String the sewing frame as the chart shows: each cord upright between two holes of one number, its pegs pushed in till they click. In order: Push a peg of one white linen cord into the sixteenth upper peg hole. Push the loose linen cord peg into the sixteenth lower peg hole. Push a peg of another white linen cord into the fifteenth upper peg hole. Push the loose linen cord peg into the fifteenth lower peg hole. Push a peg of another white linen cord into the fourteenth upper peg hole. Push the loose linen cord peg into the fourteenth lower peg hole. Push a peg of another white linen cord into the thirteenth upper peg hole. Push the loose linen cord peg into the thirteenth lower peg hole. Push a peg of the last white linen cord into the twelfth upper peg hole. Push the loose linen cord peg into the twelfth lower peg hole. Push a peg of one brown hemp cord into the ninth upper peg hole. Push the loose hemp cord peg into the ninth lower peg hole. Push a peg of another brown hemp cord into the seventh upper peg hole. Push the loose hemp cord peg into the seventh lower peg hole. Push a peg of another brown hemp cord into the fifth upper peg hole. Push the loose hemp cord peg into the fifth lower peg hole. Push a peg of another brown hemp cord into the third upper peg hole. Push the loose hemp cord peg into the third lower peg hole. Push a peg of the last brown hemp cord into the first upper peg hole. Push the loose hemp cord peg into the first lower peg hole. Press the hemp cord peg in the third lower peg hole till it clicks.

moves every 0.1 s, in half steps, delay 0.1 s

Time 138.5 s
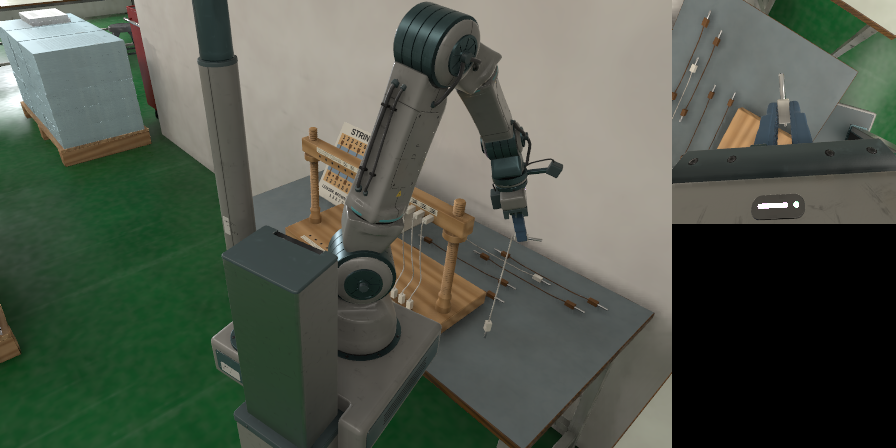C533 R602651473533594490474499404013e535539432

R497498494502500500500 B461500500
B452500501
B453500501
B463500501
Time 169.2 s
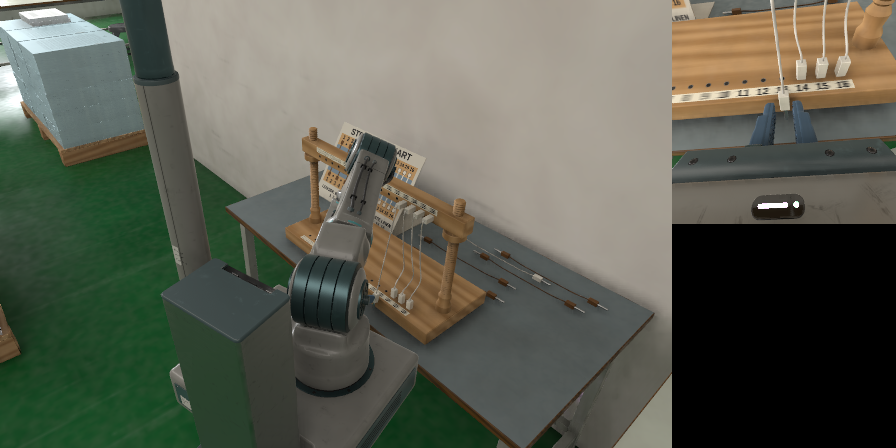C533 R522724506566551554564500423020e519615497

hold
R500500498
hold
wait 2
R502500502500500500504
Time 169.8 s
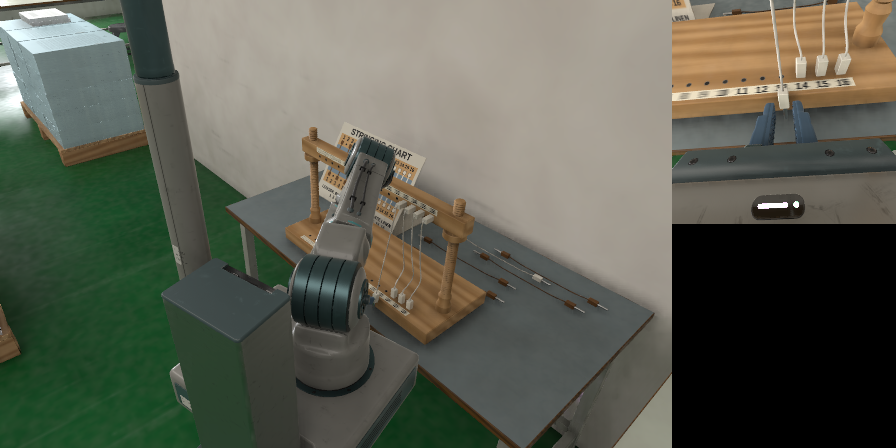C533 R522724506567550555564500423020e518618497

R505502506
R507504509
R511508511
R514510515502498498500
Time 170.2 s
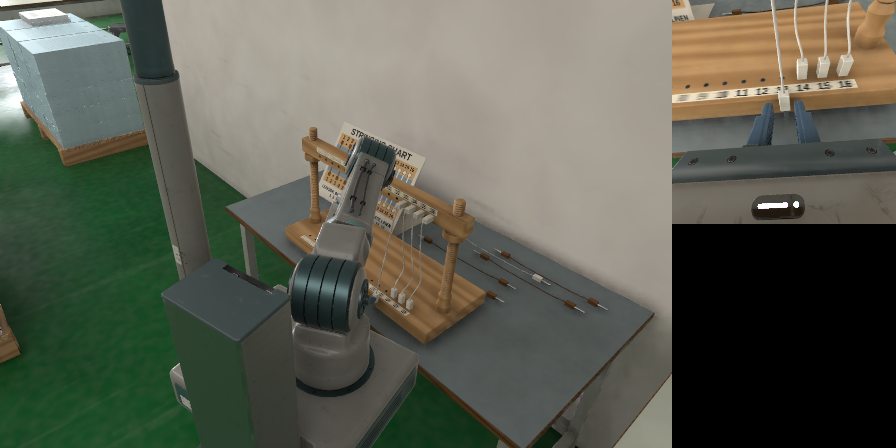C533 R523725508567550555564500423024e519618497

R516510516
R516510514
R515510512
R511508509
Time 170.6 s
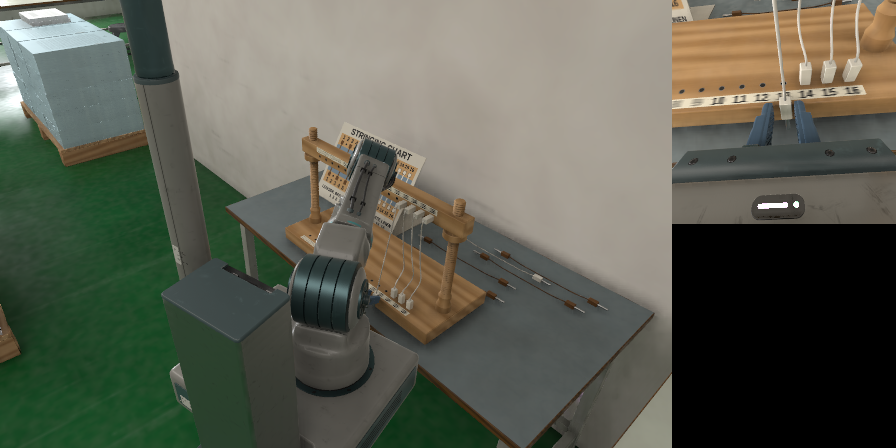C533 R526728511567549556564500423024e520619497

hold
R502500502
R500500500
R502500500
hold
R500500500500500500476
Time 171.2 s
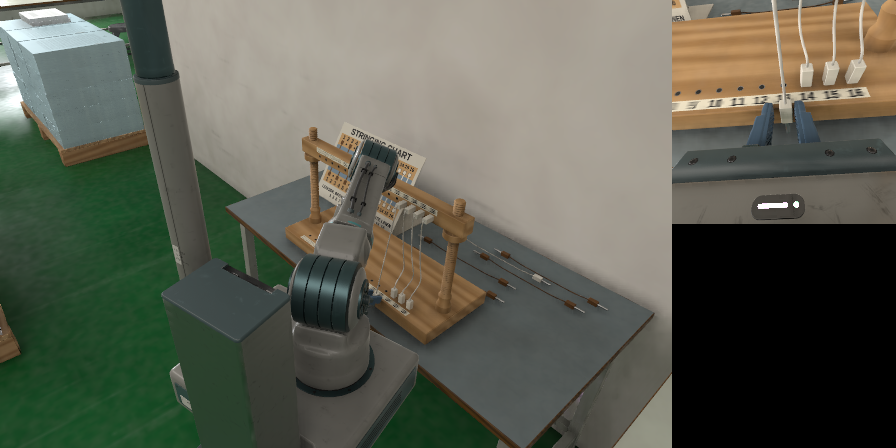C533 R527728511567549556564500423024e520619497

R502500498
R502500496
hold
hold
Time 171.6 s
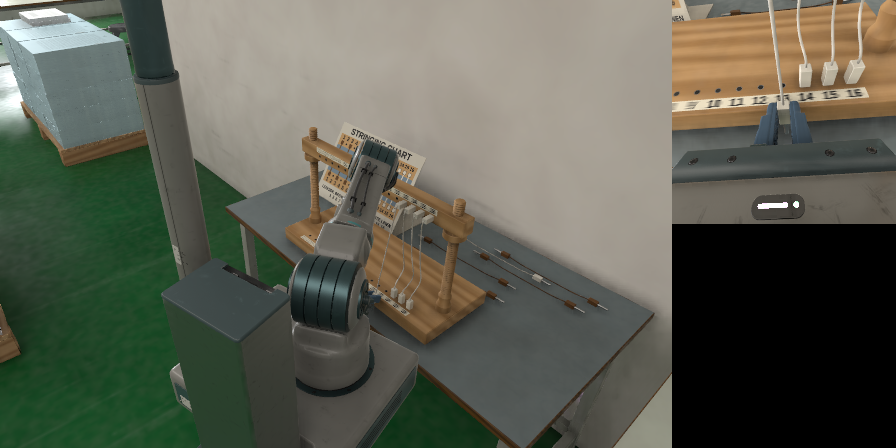C533 R528728511567549556564500423013e520619497

R502496500502500498500
R502488500502500496500
R500478500505500493500
R500470500507500491500e494494501
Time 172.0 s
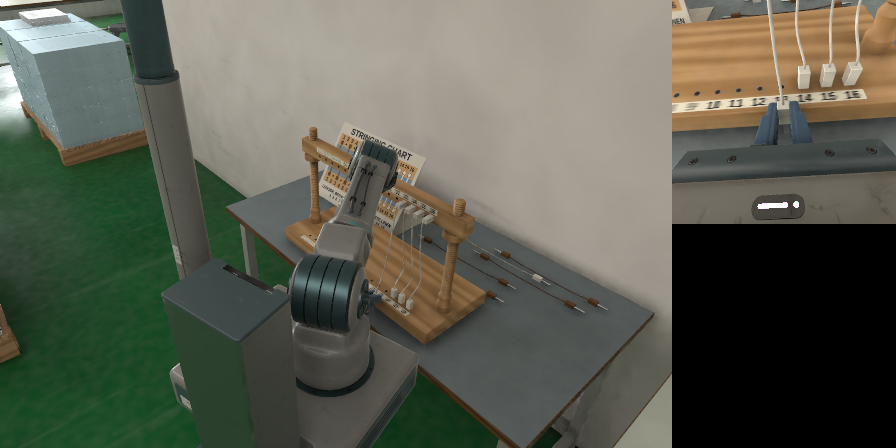C533 R528727511568547556564499423013e519619497

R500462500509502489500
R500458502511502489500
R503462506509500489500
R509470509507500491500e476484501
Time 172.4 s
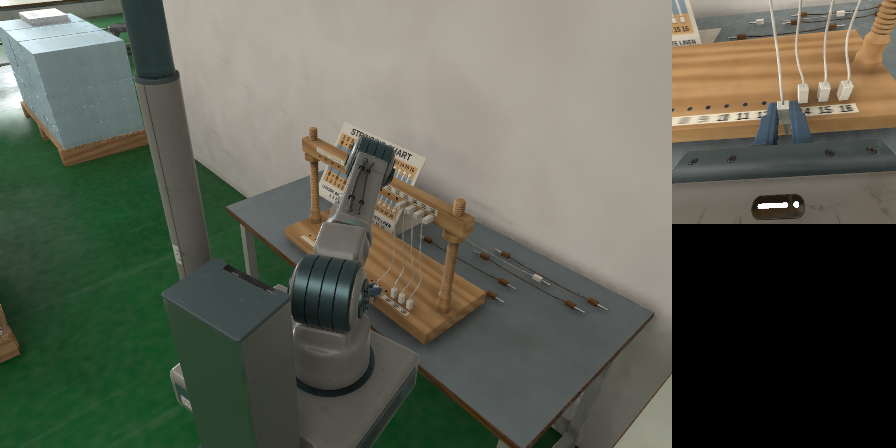C533 R528719511571538559564500423013e517616497

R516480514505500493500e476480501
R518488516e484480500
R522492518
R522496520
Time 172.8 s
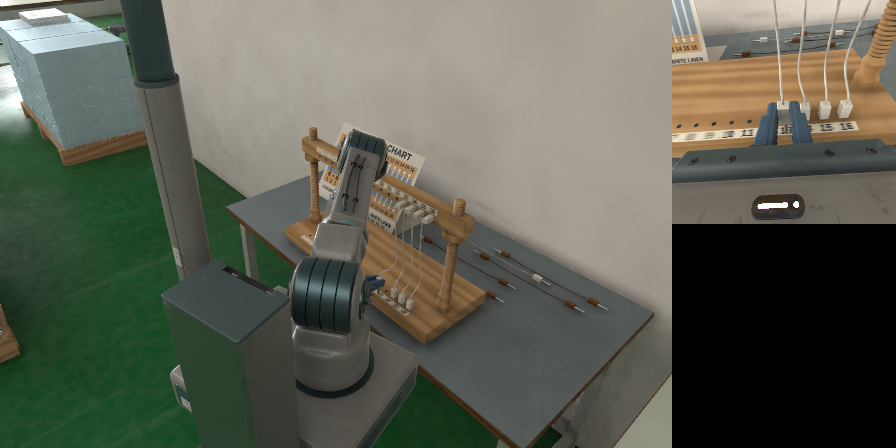C533 R530715514573534560564499423014e513613497

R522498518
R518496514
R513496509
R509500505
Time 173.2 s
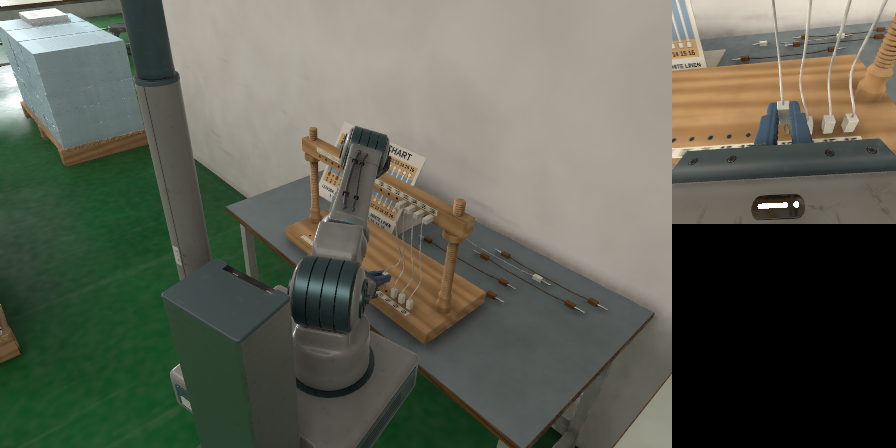C533 R535714518573534560564500423013e515611497

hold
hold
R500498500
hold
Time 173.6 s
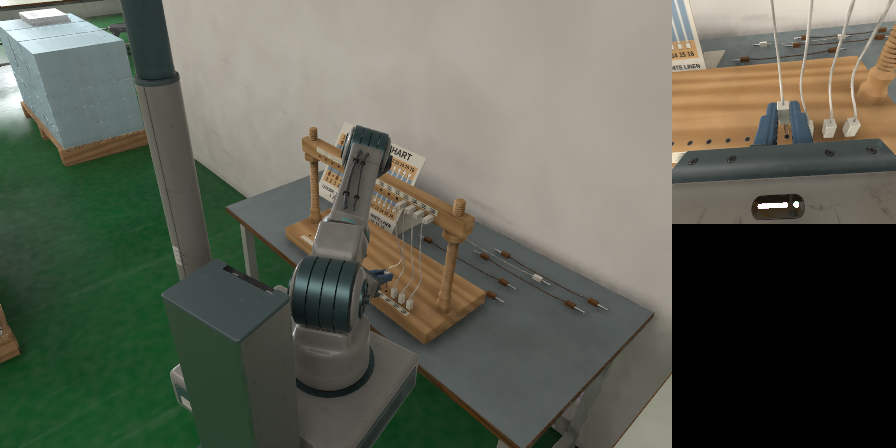C533 R536714518572534560564500423014e516610496

R500500500
R502506500
R502510502502500498500
R502510502
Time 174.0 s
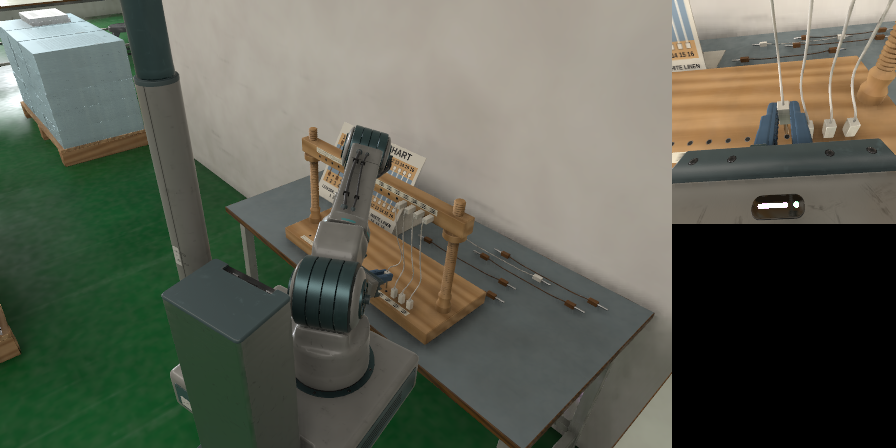C533 R536715518572534560564500423013e516611496

R500508502
R500506500
hold
hold
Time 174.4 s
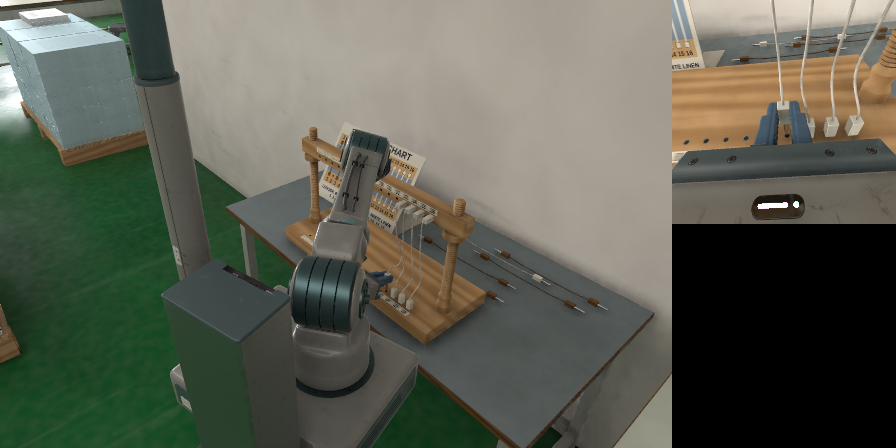C533 R536716519573533560564500423013e515613497

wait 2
R500500498
R500502498
R500504498
R500506500
R498506500
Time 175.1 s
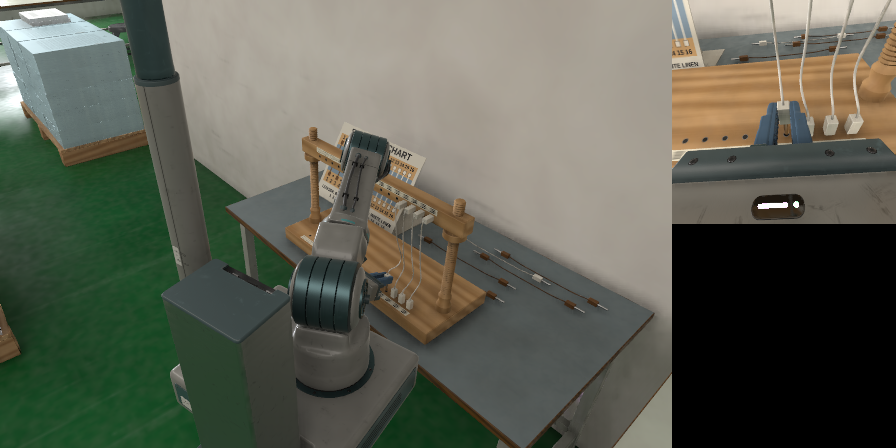C533 R536717518573533560564500423013e515614497

R498508500500500502500
R500508500
R500510500
R500512500500500500500
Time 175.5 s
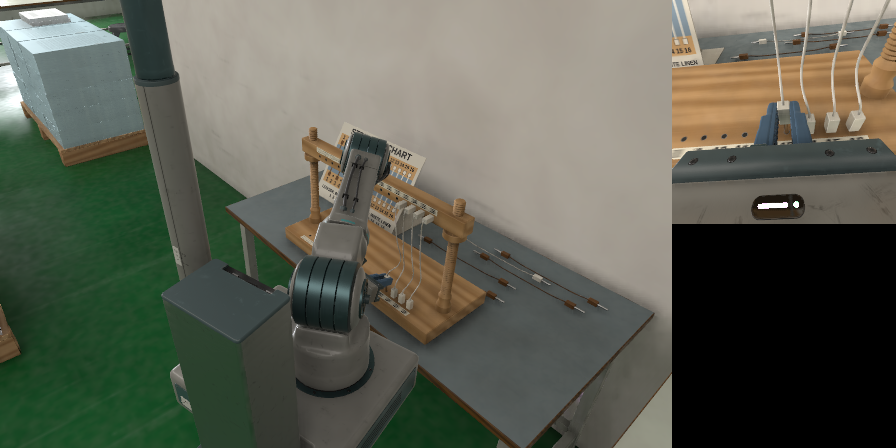C533 R536719519573533560564500423013e515615497

R498512498
R498512498
R498512498
R498514498
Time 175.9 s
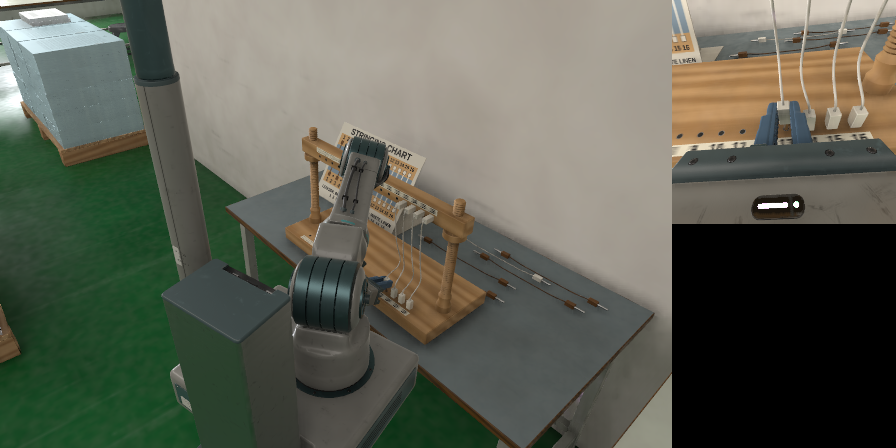C533 R536721518573532560564500423013e515618498

R498514498
R498514498
R498514500
R500514500
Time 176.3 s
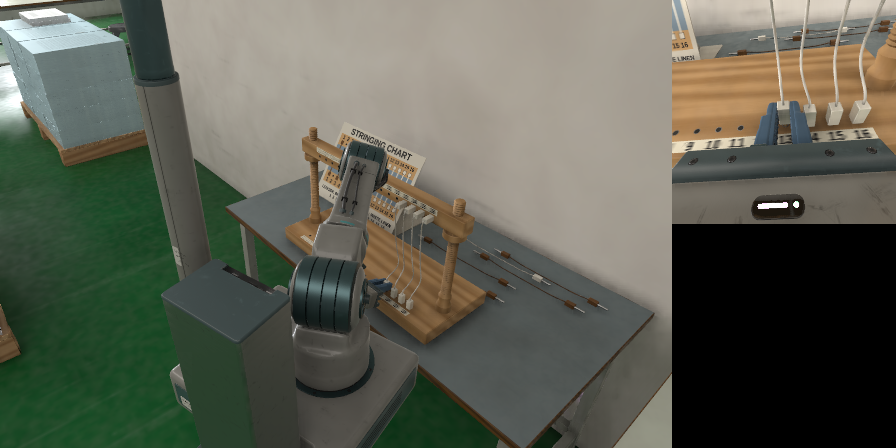C533 R536723518573532560564500423013e514621498

R500514500
R500514500
hold
R498506500
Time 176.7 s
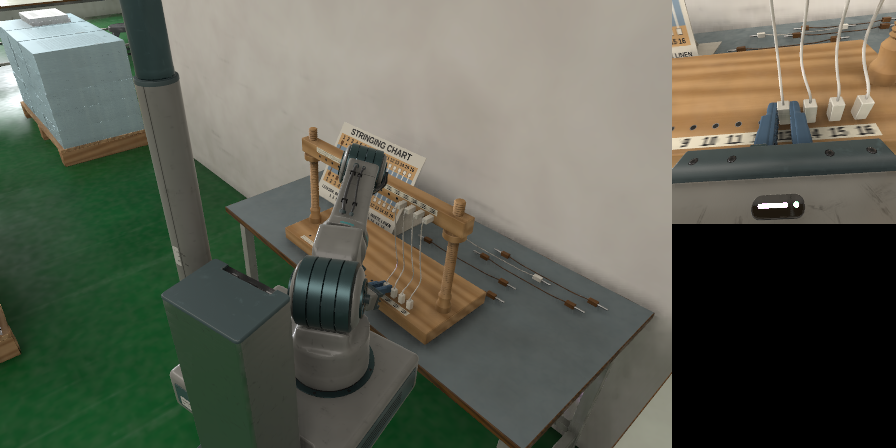C533 R536725518573532560564500423013e514622499

hold
R498502500
R498500500
R498496500
hold
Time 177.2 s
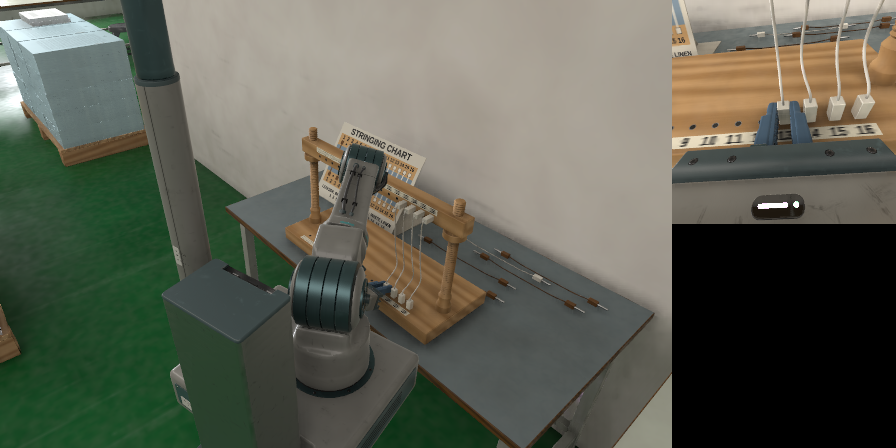C533 R536725519573533560564500423013e514621499

R498498500
R498500500
hold
hold
R498500500500500500515
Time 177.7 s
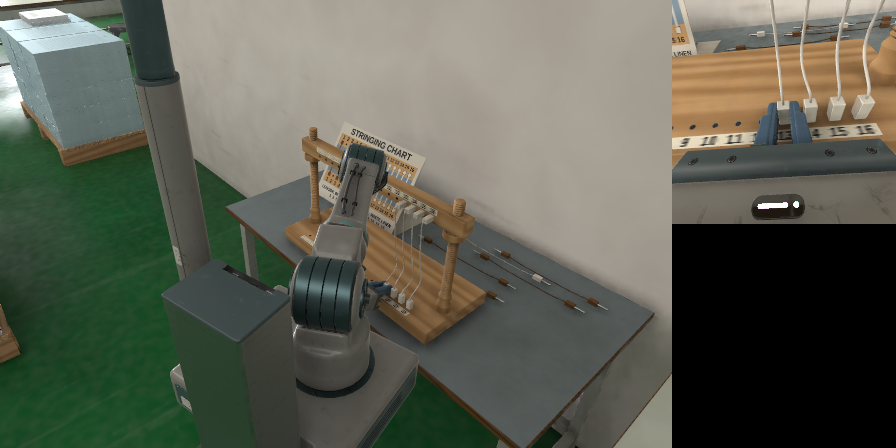C533 R536725519573533560564500423013e514621499

R498500498500500500506
R496498496e508500499
R495496494e508498499
R493494489
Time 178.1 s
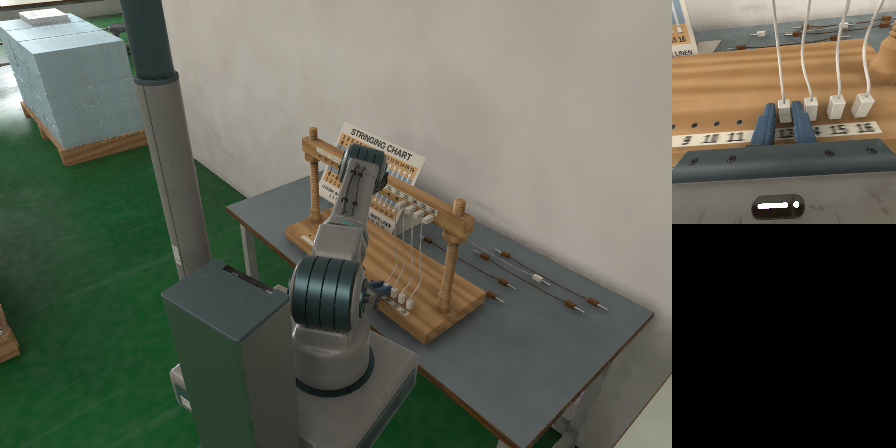C533 R535725518573533560564500423019e514622499

R484492486
R480488482500502502500
R482486480498504504500
R487484473495510509500
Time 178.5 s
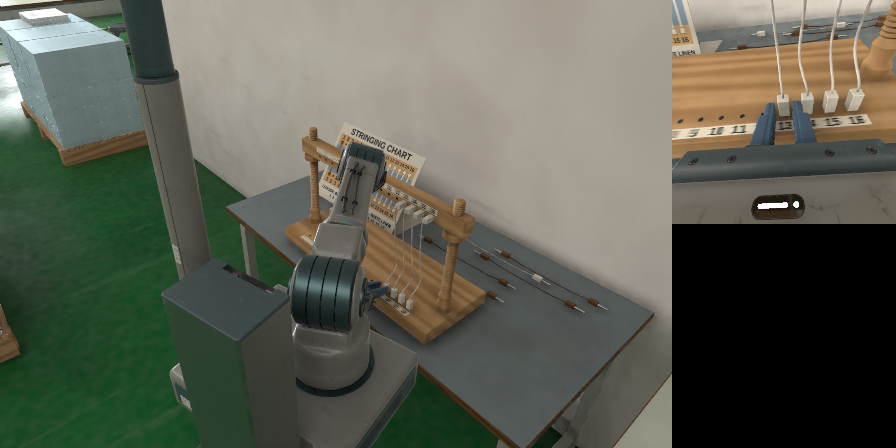C533 R532722514573534559563500422019e513620499

R492482469491514513500
R496478466490518515500
R496474464490520517500
R496474462488522519500
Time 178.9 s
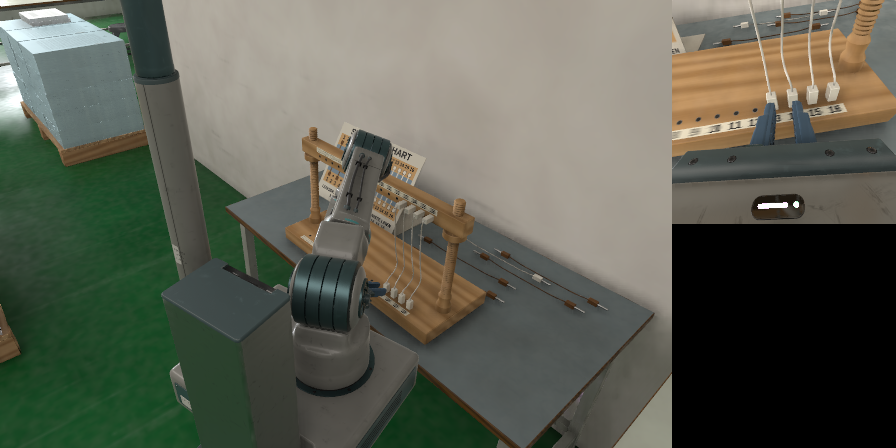C533 R530718507575546547553501415019e518610496

R500476460488522519500
R506480461492522519500
R514482460494524517500e545460471
R521484457496526517500
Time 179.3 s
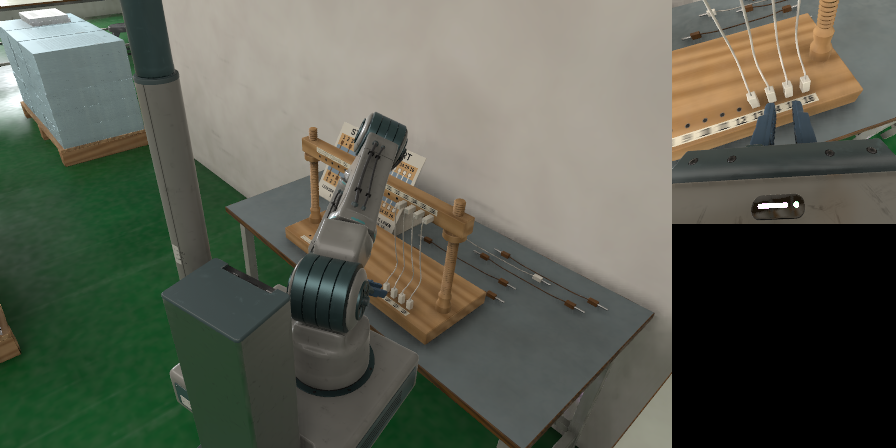C533 R531713499575559532538501408019e525600491

R525486457498528514500
R527488457500528514500
R529490456500528514500
R529488456500528514500
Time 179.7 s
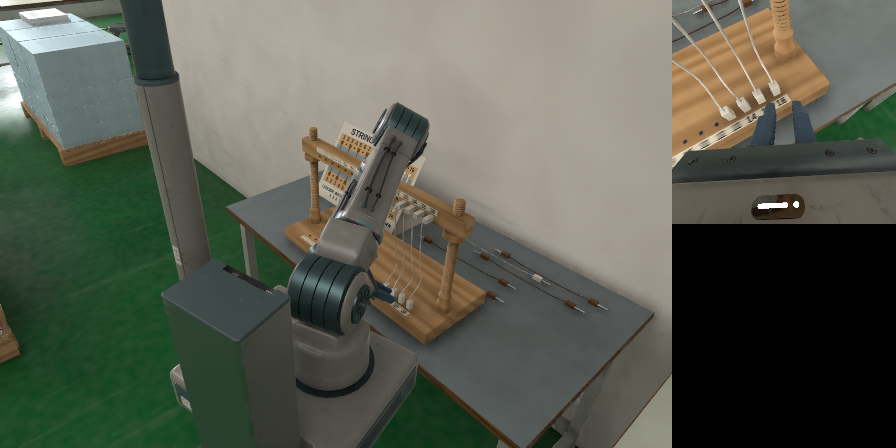C533 R536711491573566518521503402019e532595486

R530488458500528514500
R530488458500528514500
R529490456500528514500e545470453
R527490457500528514500e545470449
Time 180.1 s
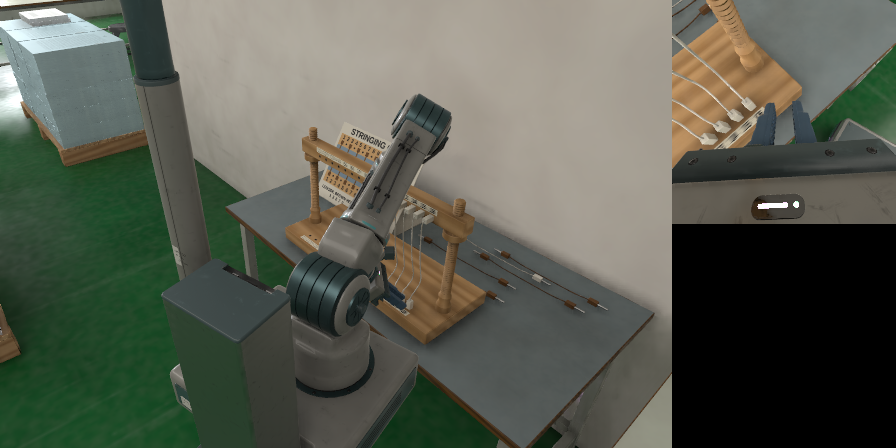C533 R543708481567574502498504400019e543586475

R528488459500528514500e540468447
R528486459500528514500
R529488456498528514500
R533490456500528514500
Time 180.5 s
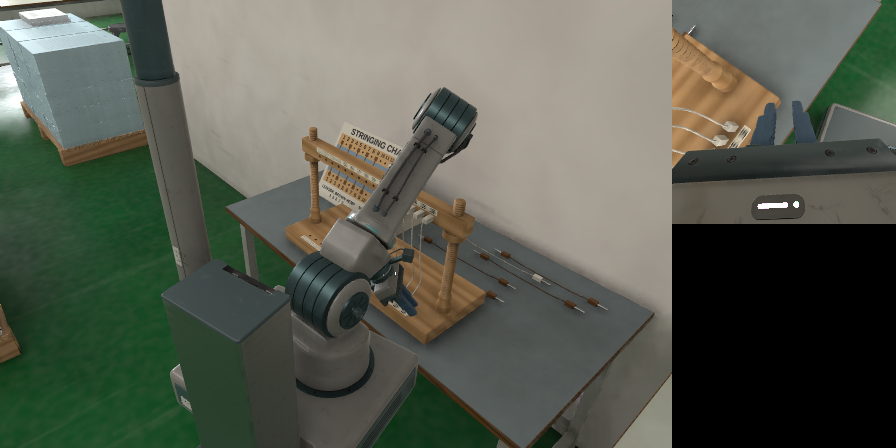C533 R549706472558580488477502403019e551579464

R537492454499528512500
R547494449501526510500
R557496447503524508500
R566498444503524508500e535484432
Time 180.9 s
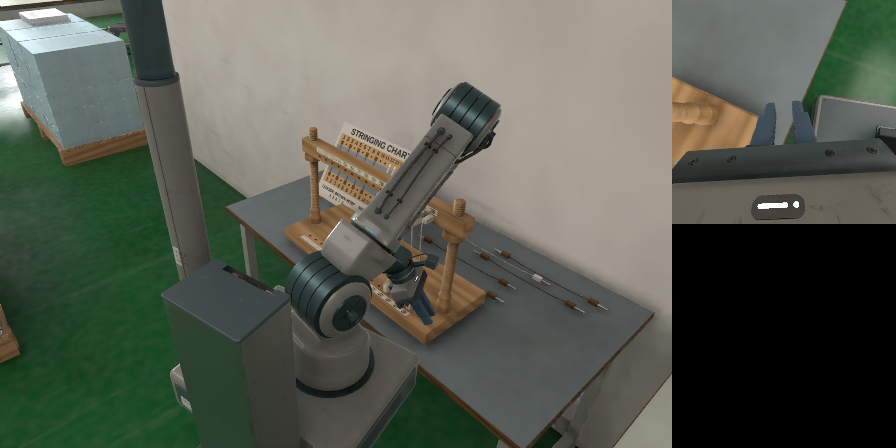C533 R559704462549585479459501409019e557574451

R570500442503524506500e534486430
R574502439503524506500e528488430
R572500440502522504500e523488433
R573500448502520504500
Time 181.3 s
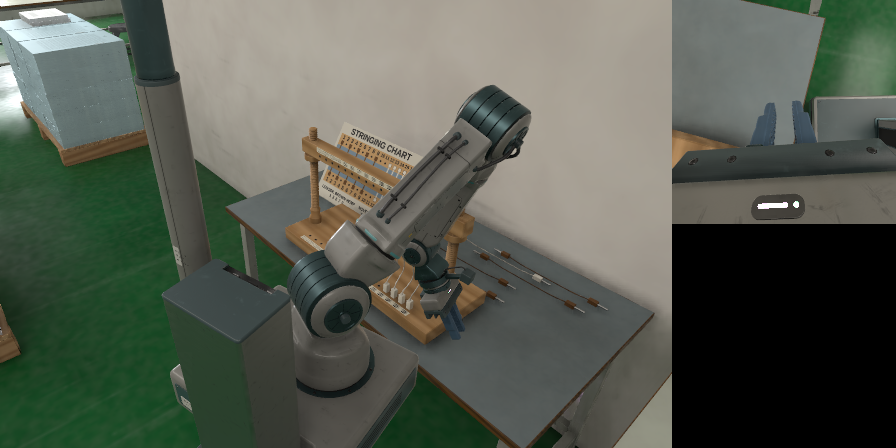C533 R574705449541587473444500417019e563571437

R574502460503520506500
R578504481505516506500
R581506503505512506500
R583506523505508506500
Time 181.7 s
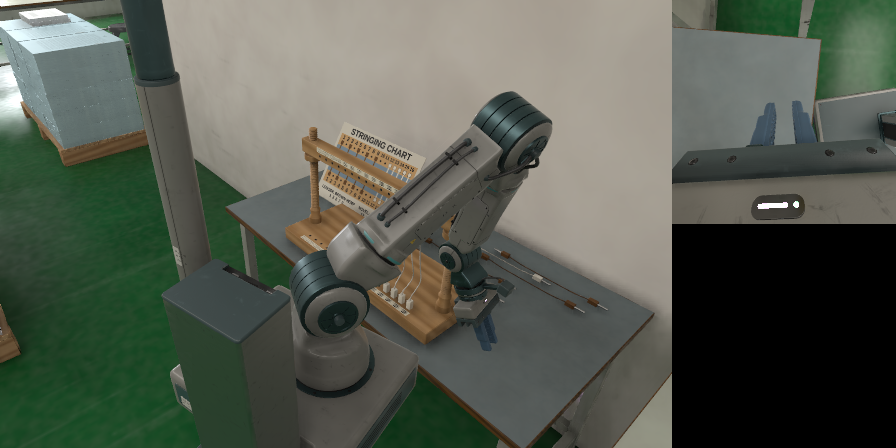C533 R590705445534589471434500425019e567572428

R584506535505504506500
R585506539506504503500e528532485
R585508537506504503500e532538484
R587508537505504506500e533542486
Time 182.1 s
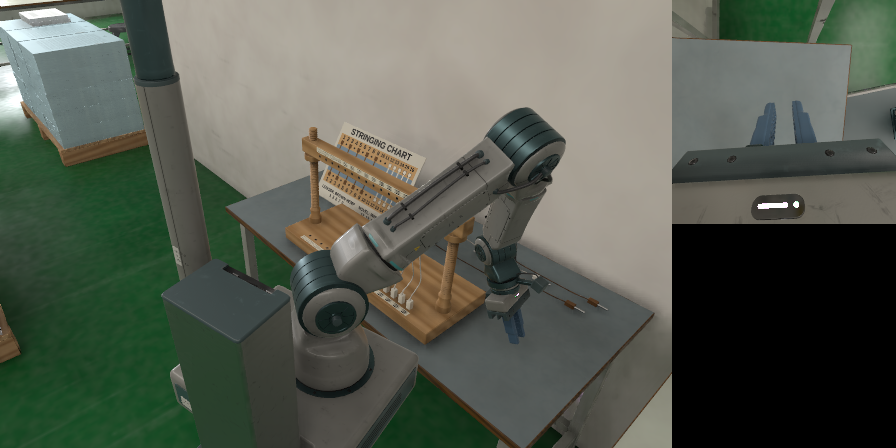C533 R606707452530591473432500427019e571576426

R585506537505504506500e531546490
R576506534504504504500
R566504529504504504500
R547504521504502502500
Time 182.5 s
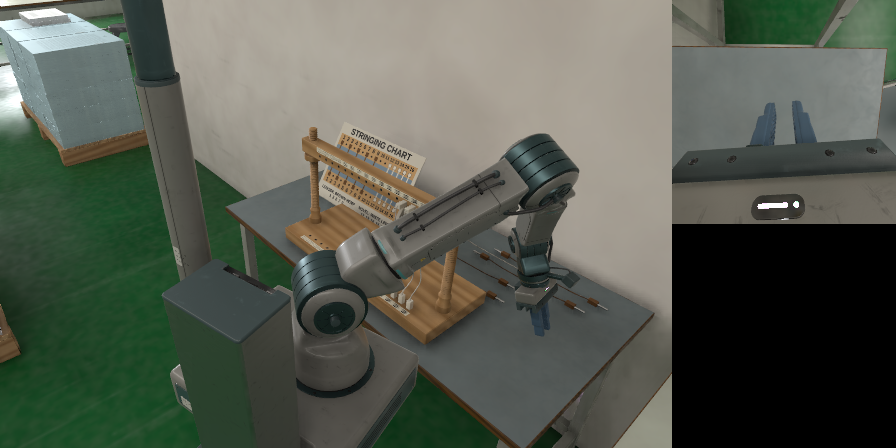C533 R624708460525594475429499429019e579588424

R527502511504502502500
R511500505
hold
hold
